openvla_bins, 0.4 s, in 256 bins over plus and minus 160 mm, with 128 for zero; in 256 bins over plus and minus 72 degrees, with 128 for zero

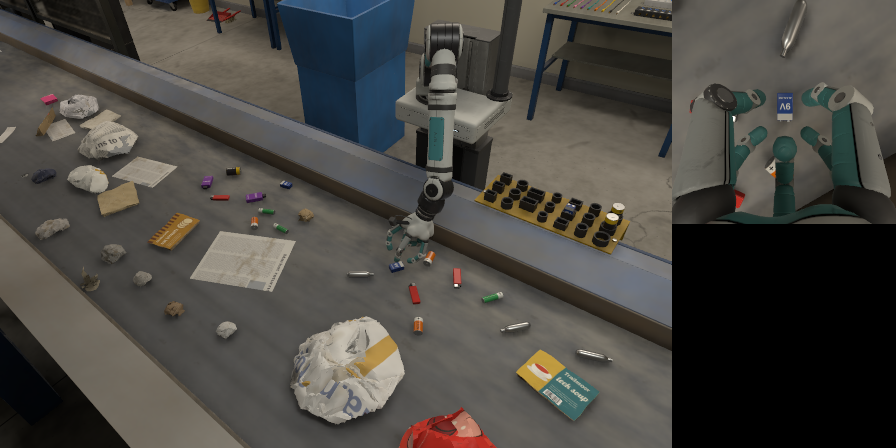R 219 92 1560, -32 78 53, 55 -30 78, 50, tips 0 -47 147, 44 -15 147, 18 25 147, 13 -17 93, -29 -10 147. Base. Camera 1189, -8 -74 -66

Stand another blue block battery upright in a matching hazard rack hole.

121 152 146 128 128 128 80 128 128 128 128 128 128 128 128 128 128 128 128 128 128 128 128 128 128
